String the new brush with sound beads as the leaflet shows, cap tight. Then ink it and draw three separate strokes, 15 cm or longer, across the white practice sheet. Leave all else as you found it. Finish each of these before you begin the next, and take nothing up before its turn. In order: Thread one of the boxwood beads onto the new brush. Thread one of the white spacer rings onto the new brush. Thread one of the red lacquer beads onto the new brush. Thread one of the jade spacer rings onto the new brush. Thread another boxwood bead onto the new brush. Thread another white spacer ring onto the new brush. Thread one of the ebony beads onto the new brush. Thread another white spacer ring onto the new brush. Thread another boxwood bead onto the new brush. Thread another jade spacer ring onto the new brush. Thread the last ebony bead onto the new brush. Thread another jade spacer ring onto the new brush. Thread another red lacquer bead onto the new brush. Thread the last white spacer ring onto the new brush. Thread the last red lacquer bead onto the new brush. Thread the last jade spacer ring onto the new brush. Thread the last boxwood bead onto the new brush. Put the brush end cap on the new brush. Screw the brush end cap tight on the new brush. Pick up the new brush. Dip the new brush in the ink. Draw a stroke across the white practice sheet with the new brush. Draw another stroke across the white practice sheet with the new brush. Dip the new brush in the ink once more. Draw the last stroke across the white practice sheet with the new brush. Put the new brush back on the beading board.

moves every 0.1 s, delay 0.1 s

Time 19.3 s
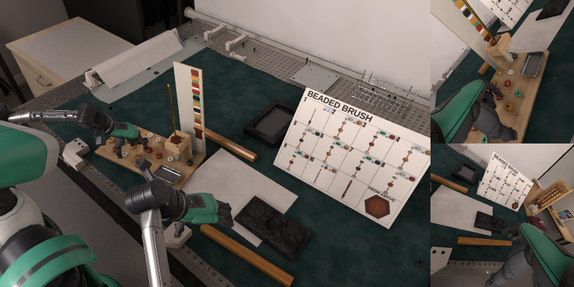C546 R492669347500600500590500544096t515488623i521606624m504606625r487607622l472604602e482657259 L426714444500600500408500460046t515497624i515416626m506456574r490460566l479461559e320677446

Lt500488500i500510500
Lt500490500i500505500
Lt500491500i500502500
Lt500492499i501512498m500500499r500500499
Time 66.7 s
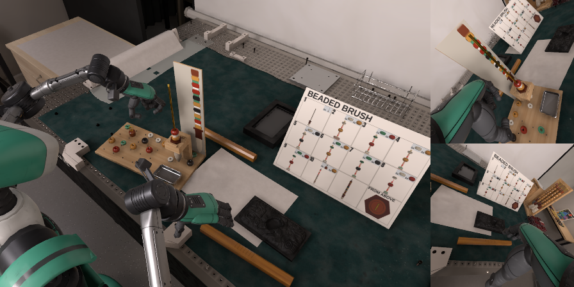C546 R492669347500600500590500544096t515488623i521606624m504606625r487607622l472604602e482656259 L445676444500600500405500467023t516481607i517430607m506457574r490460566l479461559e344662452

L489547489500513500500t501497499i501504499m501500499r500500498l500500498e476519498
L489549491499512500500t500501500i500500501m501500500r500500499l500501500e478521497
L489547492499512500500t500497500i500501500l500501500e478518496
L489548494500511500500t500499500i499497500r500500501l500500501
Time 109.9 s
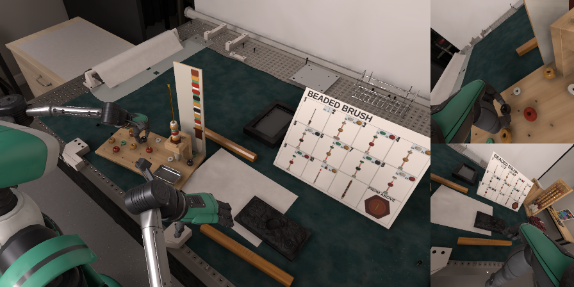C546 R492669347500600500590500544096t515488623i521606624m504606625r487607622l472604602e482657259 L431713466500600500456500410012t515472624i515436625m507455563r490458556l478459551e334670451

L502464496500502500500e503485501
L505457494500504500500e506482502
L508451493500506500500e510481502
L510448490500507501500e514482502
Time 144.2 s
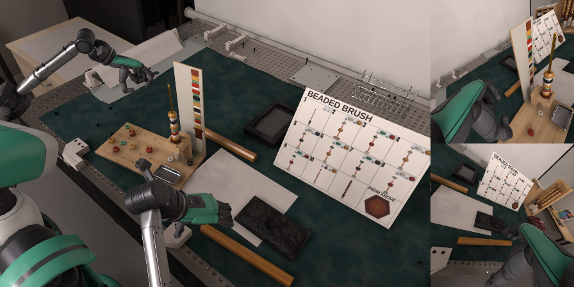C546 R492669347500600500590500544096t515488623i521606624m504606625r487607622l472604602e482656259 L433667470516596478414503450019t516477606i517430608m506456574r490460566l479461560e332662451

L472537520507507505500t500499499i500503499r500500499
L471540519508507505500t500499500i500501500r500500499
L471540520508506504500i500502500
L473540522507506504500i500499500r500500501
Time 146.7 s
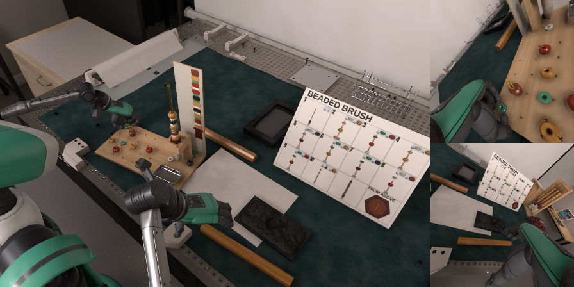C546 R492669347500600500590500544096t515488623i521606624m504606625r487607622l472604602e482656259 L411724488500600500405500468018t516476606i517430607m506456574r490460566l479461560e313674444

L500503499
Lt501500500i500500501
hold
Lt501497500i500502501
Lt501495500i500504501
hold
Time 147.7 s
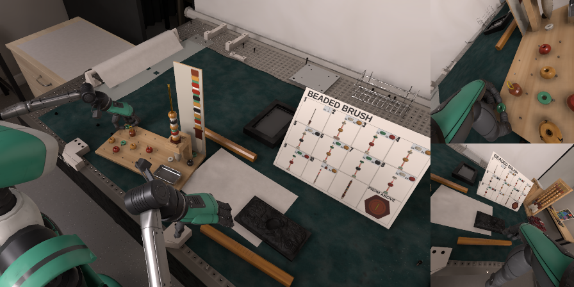C546 R492669346500600500590500544096t515488623i521606624m504606625r487607622l472604602e482656259 L411724487500600500405500468010t517471606i518436607m506457574r490460566l479461560e313674444

Li501504500
Lt500499500i500501500r500500499
Lt500495499i500502499m500500497r500500497l500499498
Ll501500497
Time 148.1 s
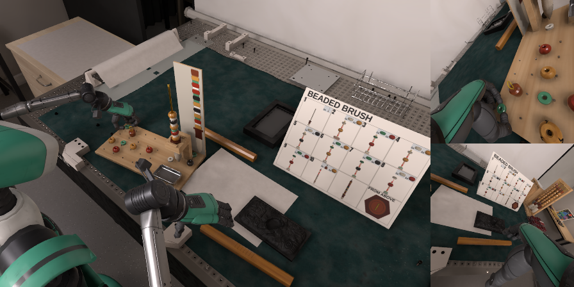C546 R492669346500600500590500544096t515488623i521606624m504606625r487607622l472604602e482656259 L411724487500600500405500468009t517471606i518438607m506456572r490460565l479461558e313674444

Li500503499m500500497r500500497l501500497
Lm500500497r500500497l501500497
L499502500i500503500r500500498
L499500500t500499500i500501500m500500501r500500501l500500501
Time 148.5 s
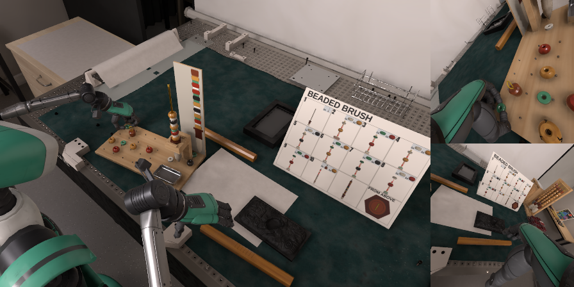C546 R492669346500600500590500544096t515488623i521606624m504606625r487607622l472604602e482656259 L411724487500600500405500468008t518470606i518437607m506456569r490460562l479461555e312674444

L499499500t500501500i500499500
L499498501t500502500
L498499502t500503501i500498500
L499501502t500504501i500498500
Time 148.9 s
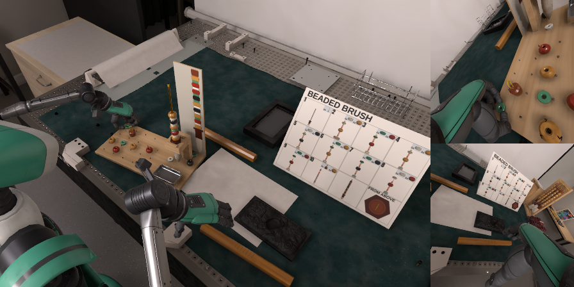C546 R492669347500600500590500544096t515488623i521606624m504606625r487607622l472604602e482656259 L410724488500600500405500468011t518472607i518435607m506456571r490460563l479461557e312674444

L499503501t500503500i500497500
L500503500t499502499m500500501r500500501l500500501
hold
Li499498500
hold
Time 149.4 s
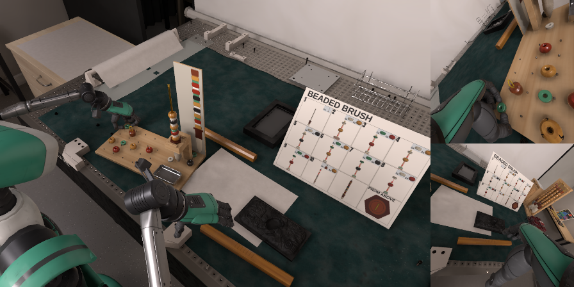C546 R492669347500600500590500544096t515488623i521606624m504606625r487607622l472604602e482656259 L411724488500600500405500468014t517474605i517433606m506457572r490460564l479461558e312674444

Lt500499501i499501502m500500502r500500502l500500502
Lt501496501i500503502
hold
Lt501496500i501504500
Lt500497500i500505500
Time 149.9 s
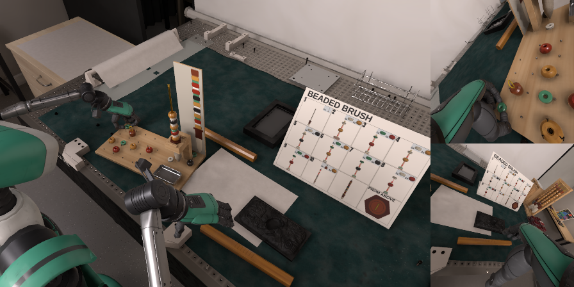C546 R492669347500600500590500544096t515488623i521606624m504606625r487607622l472604602e482656259 L411724488500600500405500468009t518470606i518436607m506457574r490460566l479461560e313674444

Lt500502500i500502501
Lt500500499i500501499r500500499l500500499
Lt500498499i500502499m500500497r500500497l501500497
hold
Lt500497499i500503499m500500497r500500497l501500497
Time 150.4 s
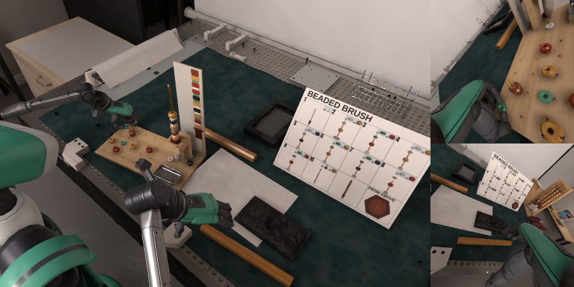C546 R492669347500600500590500544096t515488623i521606624m504606625r487607622l472604602e482656259 L411724488500600500405500468008t518470606i518437607m506457571r490460564l479461557e313674444

Lt500497499m500500497r500500497l500500497
Li500504499m500500497r500500497
Lm500500497r500500497l500499498
hold
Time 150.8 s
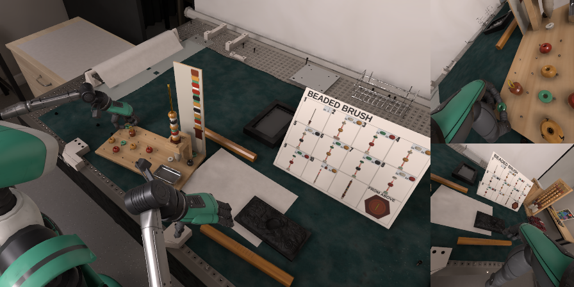C546 R492669347500600500590500544096t515488623i521606624m504606625r487607622l472604602e482656259 L411724488500600500405500468008t518469606i518437607m506457568r490460560l479461554e312674444

L499499500m500500497r500499498l500499499
L499496500
L500493500
L501492500m500499499r499499499l500499499
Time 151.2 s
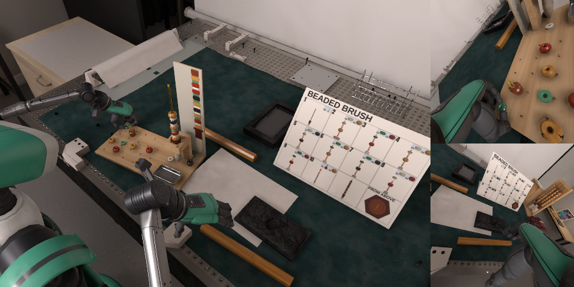C546 R492669347500600500590500544096t515488623i521606624m504606625r487607622l472604602e482656259 L410723488500600500405500468007t518469606i518437607m506457565r490459559l479460553e312674444

L500492500
L499493500
hold
L500498500
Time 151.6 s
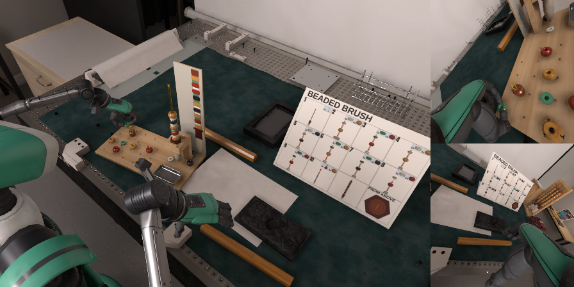C546 R492669347500600500590500544096t515488623i521606624m504606625r487607622l472604602e482656259 L410720488500600500405500468008t518469606i518437607m506456564r490459558l478459552e312673444

hold
hold
L500496500
L500490500
L500483499
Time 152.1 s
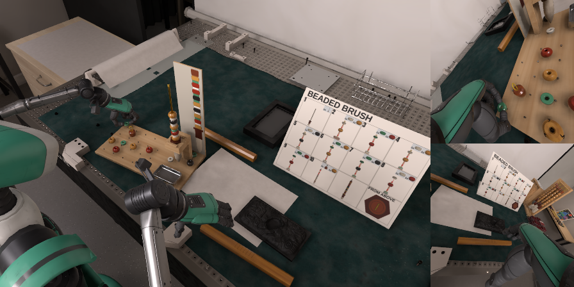C546 R492669347500600500590500544096t515488623i521606624m504606625r487607622l472604602e482656259 L411718488500600500405500468008t518469606i518437607m506456564r490459558l478459552e312673444

L499477499
L501471497
L504466495500499500500
L508458491500497500500e505489504
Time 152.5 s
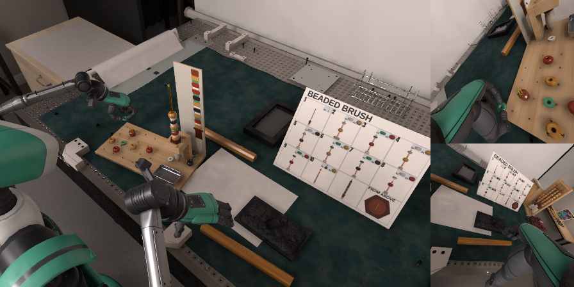C546 R492669347500600500590500544096t515488623i521606624m504606625r487607622l472604602e482656259 L411709487500600500405500468008t518469606i518437607m506456564r490459558l478459552e313671445

L510453487500495500500
L515452481500494500500
L521454477500494500500
L525455475500494500500
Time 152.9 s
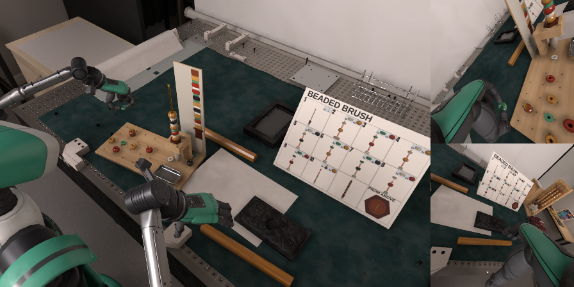C546 R492669347500600500590500544096t515488623i521606624m504606625r487607622l472604602e482657259 L416690481500600500408500461008t518469606i518437607m506456564r490459558l478459552e318666447

L526456474500494500500
L525457473500494501500
L523459472500494501500e531482507
L522459473500494500500e531479505
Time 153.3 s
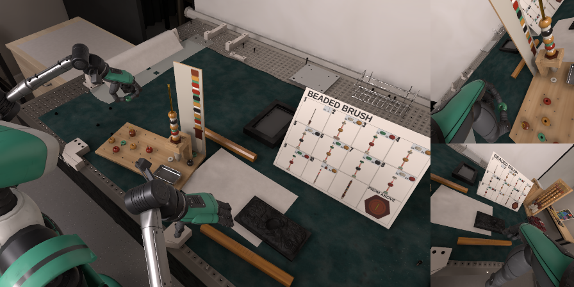C546 R492669347500600500590500544096t515488623i521606624m504606625r487607622l472604602e482657259 L427670469500600500412500452008t518469606i518437607m506456564r490459558l478459552e331661451

L522459474500494500500e533478503
L524458474500494500500
L524458473500494500500
L524458472500494500500
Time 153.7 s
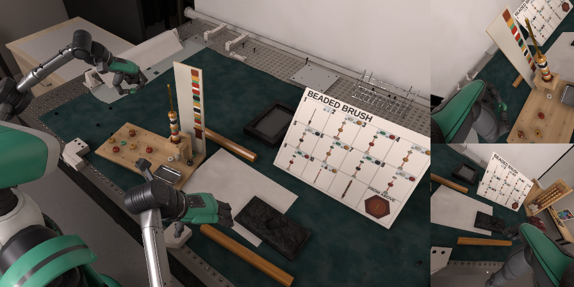C546 R492669347500600500590500544096t515488623i521606624m504606625r487607622l472604602e482657259 L435655459500600500416500446008t518469606i518437607m506456564r490459558l478459552e345651451

L524458472500494500500
L525459473500494500500
L527462475500494500500
L532473479500494500500
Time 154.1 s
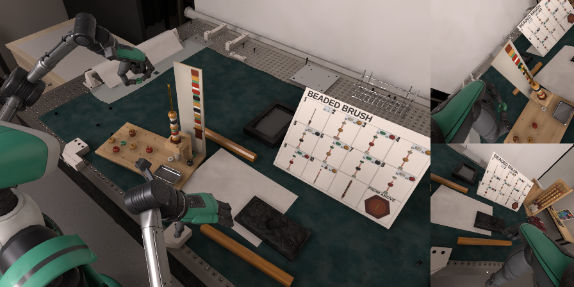C546 R492669347500600500590500544096t515488623i521606624m504606625r487607622l472604602e482657259 L447636447500600500422499438008t518469606i518437607m506456564r490459558l478459552e362639445

L537484483500495499500e534478480
L536495488
L531500493
L524504495
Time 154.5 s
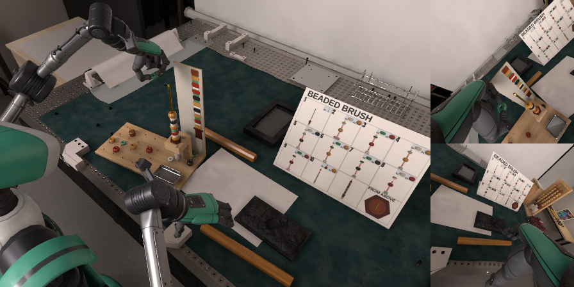C546 R492669347500600500590500544096t515488623i521606624m504606625r487607622l472604602e482657259 L461633441500600499425499434008t518469606i518437607m506456564r490459558l478459552e374633438

L518504496501500500500
L511503497
L506502498
L502501499500500499500
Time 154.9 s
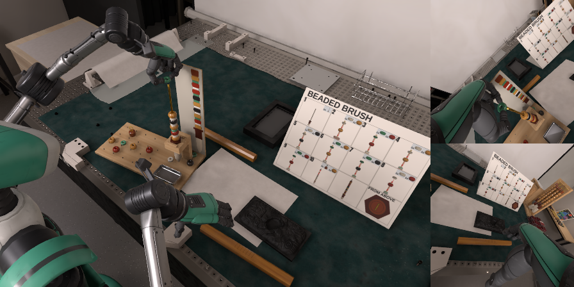C546 R492669347500600500590500544096t515488623i521606624m504606625r487607622l472604602e482657259 L467634440499600500425500434008t518469606i518437607m506456564r490459558l478459552e378633435

hold
hold
hold
L499502500
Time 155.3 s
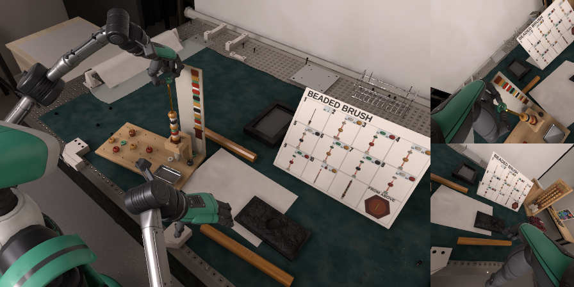C546 R492669347500600500590500544096t515488623i521606624m504606625r487607622l472604602e482657259 L467634440500600500425500434008t518469606i518437607m506456564r490459558l478459552e378633435

L499504500
L499505501
L499504500
L499503500
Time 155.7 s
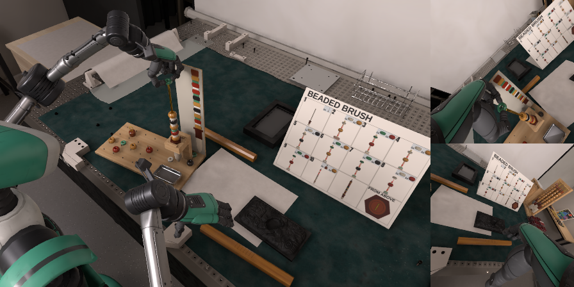C546 R492669347500600500590500544096t515488623i521606624m504606625r487607622l472604602e482657259 L467636440500600500425500434008t518469606i518437607m506456564r490459558l478459552e378634436

L499503500
L499503500
L500503500
L500503500
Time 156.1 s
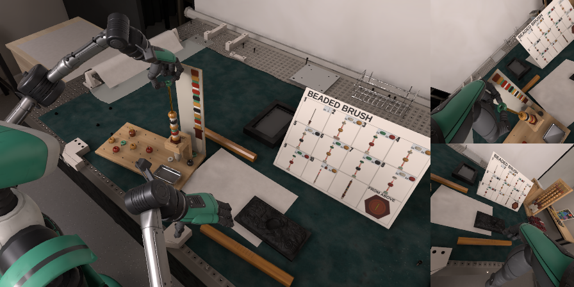C546 R492669347500600500590500544096t515488623i521606624m504606625r487607622l472604602e482657259 L466637440500600500425500434008t518469606i518437607m506456564r490459558l478459552e377635437

L500504500
L499504499
L500504499
hold
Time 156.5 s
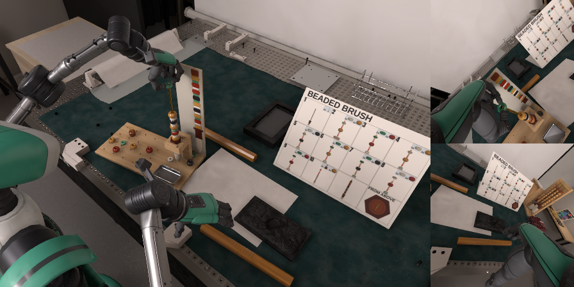C546 R492669347500600500590500544096t515488623i521606624m504606625r487607622l472604602e482657259 L466639440500600500425500434008t518469606i518437607m506456564r490459558l478459552e377636438

L500501500
hold
hold
Lt501499500r500499499
Lt501501504i500500505m500500501
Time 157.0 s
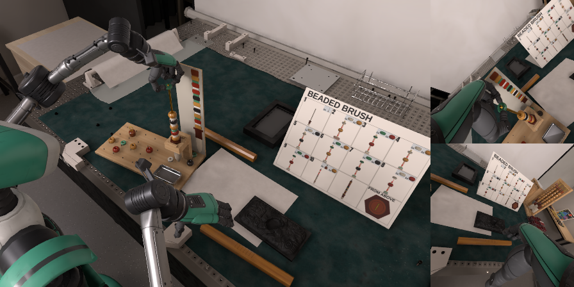C546 R492669347500600500590500544096t515488623i521606624m504606625r487607622l472604602e482657259 L467639440500600500425500434008t518469606i518437607m506456564r490459558l478459552e377636438

Lt501511513i498486515m500500503r500500501
Lt499527517i496468517m500500506r500500503l501500502
Lt497535513i498462509m500501508r500501504l500501502
Lt499527505m500501507r500501507l501502505
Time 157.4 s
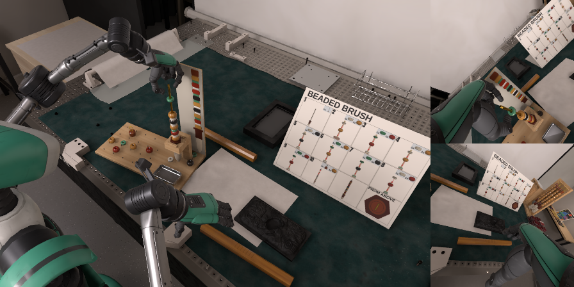C546 R492669347500600500590500544096t515488623i521606624m504606625r487607622l472604602e482657259 L467639440500600500425500434050t517496625i514405626m506456570r490459560l479459554e377636438

Lt498515498i501490498l500501503
Lt499507498i501497499
Ll500500502
Lr500500501
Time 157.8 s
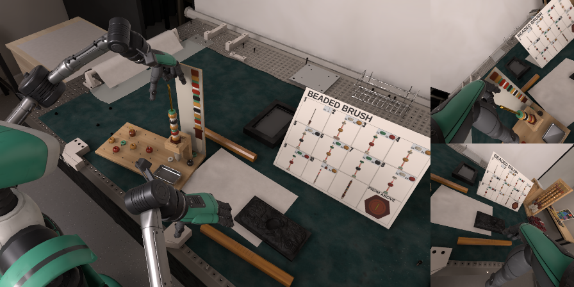C546 R492669347500600500590500544096t515488623i521606624m504606625r487607622l472604602e482657259 L467639440500600500425500434070t516512623i515397625m506457574r490459565l479460557e377636438

hold
Ll500500501
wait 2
Rm500497500
Ri498500500m500480498r500487501l500497502
Ri496500500m500453483r500460494l502476507
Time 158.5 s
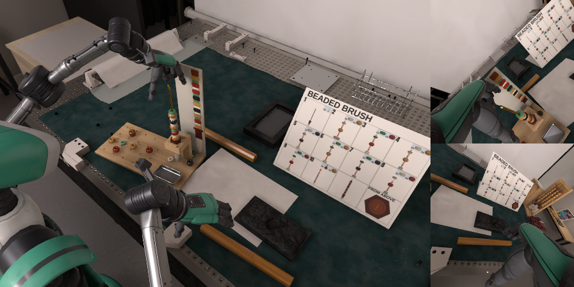C546 R492669347500600500590500544096t515488623i521606624m504599625r487603622l472604603e482657259 L467639440500600500425500434070t515512623i515397625m506457574r490460566l479461559e377636438

Ri495500500m502445459r502440468l506444494
Rm503462455r503451451l507440465
Ri498500500m502486469r503477455l504464454
Rl501493468
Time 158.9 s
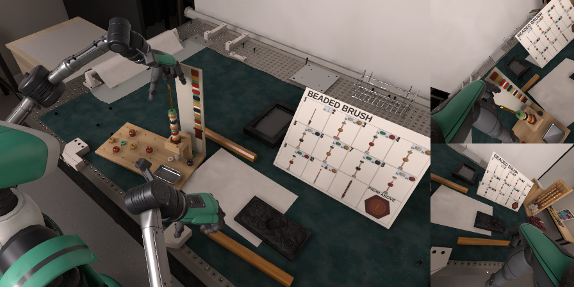C546 R492669347500600500590500544071t515488623i516604624m506544578r490540575l479537574e482657259 L467639440500600500425500434070t515512623i515397625m506457574r490460566l479461559e377636438

Rm500500496r500500492l500501487
Rt500501500i500499500r500501497l501501495 Lt500499500i500501500
R500501503t500506502i500493502 L497499503t500494501i500507501
R500503508501499501500t500511501i500488501r500500499 L493498507t500489501i500511500
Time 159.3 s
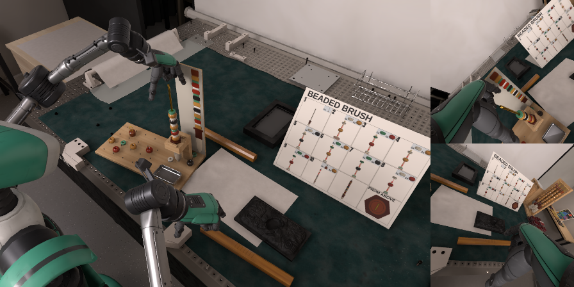C546 R492669347500600500590500544069t515490624i515603625m506544574r490540566l479539560e483657260 L466639440500600500425500434065t516510624i516402626m506457574r490460566l479461559e377636438

R499505516502498502500t500515501i500485501 L487498514t499485501i499507499
R498507524503497502500i500489500 L481498521t499487500i499504498
R497511533504496503500t500510500i500489500 L474507524500498500500t500488500i500507499
R497514540505495503500t500511500i500488500 L468519524500495500500t500488500i500512500e467515518
